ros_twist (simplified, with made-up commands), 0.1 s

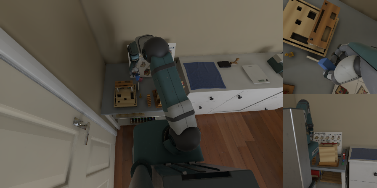R 582 155 921, -25 -58 -78, 24 74 -63, 11, tips 17 47 121, 23 72 100, 5 74 105. Base. Head -3 61. Camera 5 169 1651, 48 -3 -88, -6 -100 0

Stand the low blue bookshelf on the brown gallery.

twist: {linear: {x: -0.006, y: 0.059, z: 0.030}, angular: {x: 0.05, y: 0.03, z: 1.20}}
gripper: {position: 0.000}
thumb: {thumb_x: 0.000, thumb_y: 0.000, thumb_z: 0.000}
index: {index_x: 0.000, index_y: 0.000, index_z: 0.000}
middle: {middle_x: 0.000, middle_y: 0.000, middle_z: 0.000}
cmd_vel: {linear: {x: 0.000, y: 0.000}, angular: {z: 0.00}}
head: {pan: 0.00, tilt: 0.00}
